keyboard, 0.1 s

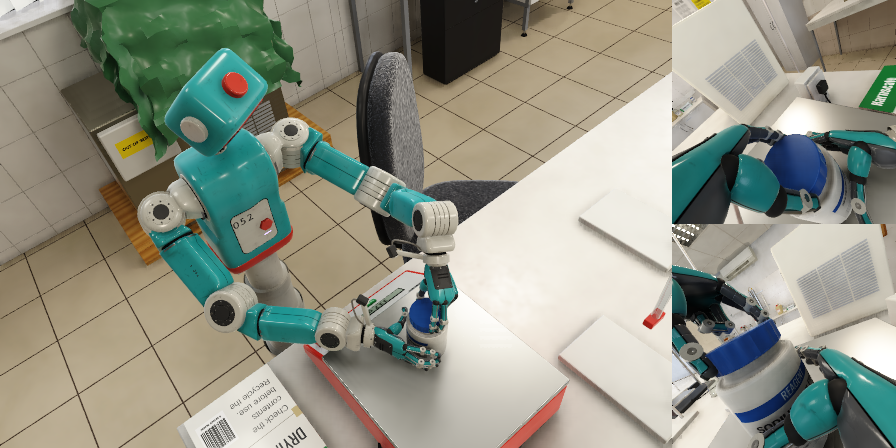R 27 821 497, 90 14 40, 41 0 -91, 63, tips 10 -25 70, 14 86 73, 2 88 71, -8 88 68, -20 83 55. L 32 766 498, -32 94 -12, -32 1 95, 54, tips 9 0 82, 15 -64 83, 4 -64 84, -6 -28 37, -14 -28 33. Camera 1001, -12 72 69, 99 16 0

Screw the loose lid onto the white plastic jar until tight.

L> a1 f1 s1 k1 q2 j2 x15
